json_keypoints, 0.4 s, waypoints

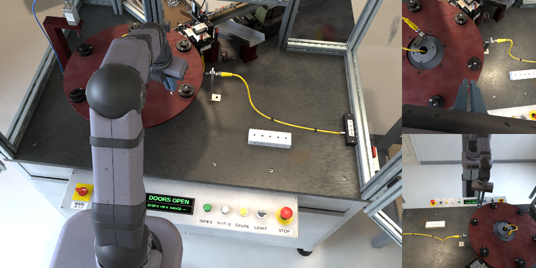R 579 3 1061, 27 -7 -96, -23 -97 0, 8. Camera -92 -160 1907, 52 5 -85, 12 -99 1
{"arm": {"points": [546.6, 11.1, 1176.5, 582.0, 16.6, 1061.2, 575.7, -10.4, 1061.3]}}

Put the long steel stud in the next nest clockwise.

{"arm": {"points": [547.2, 159.1, 1172.3, 580.6, 169.9, 1056.9, 579.1, 144.2, 1056.9]}}
